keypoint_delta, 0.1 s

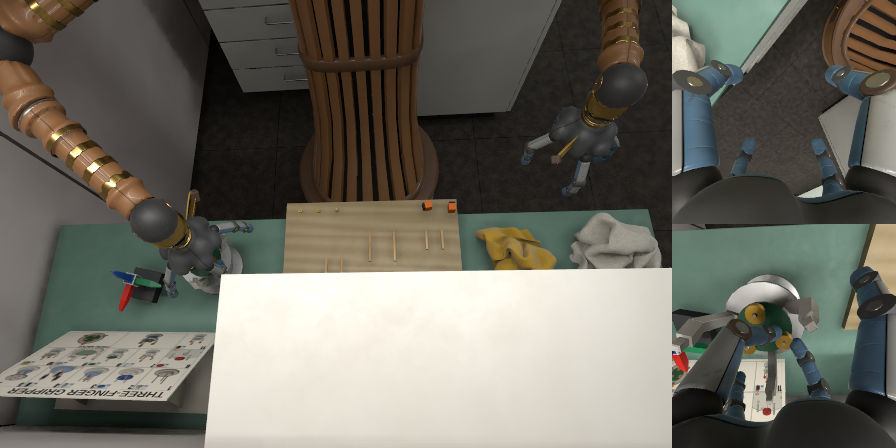R -406 992 273, 0 100 0, 68 0 -74, 16, tips 0 -18 177, 117 0 177, 8 18 177, -117 0 176. L 455 1016 515, 0 100 0, -100 0 2, 150, tips 0 85 179, 85 0 179, 0 -84 179, -84 0 179. Base. Camera 1125, -10 94 34, 99 10 0

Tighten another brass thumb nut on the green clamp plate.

R499498499512501489490501512t501515491i499500501m486477485r502500501 L501500500495501501504501501t500500500i500500500m500500500r500500500 B500500500
